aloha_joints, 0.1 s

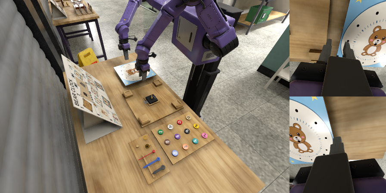R joints 127 46 37 110 95 66 -163, 471 -223 67, -2 10 -99, 16 -98 -10, 0. L joints 145 -12 25 112 7 -34 47, 426 41 68, 1 -9 -100, 16 -98 9, 33. Torso joints 730. Base. Camera 637 738 646, -21 -65 -73, -95 32 -2
[2.534, -0.204, 0.439, 1.947, 0.122, -0.590, 0.812, 0.35, 2.210, 0.803, 0.647, 1.923, 1.651, 1.156, -2.837, 0.00, 0.730, 0.000, 0.000, 0.000]

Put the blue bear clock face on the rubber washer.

[2.521, -0.206, 0.434, 1.944, 0.117, -0.579, 0.806, 0.35, 2.200, 0.799, 0.648, 1.919, 1.650, 1.148, -2.831, 0.00, 0.730, 0.000, 0.000, 0.000]
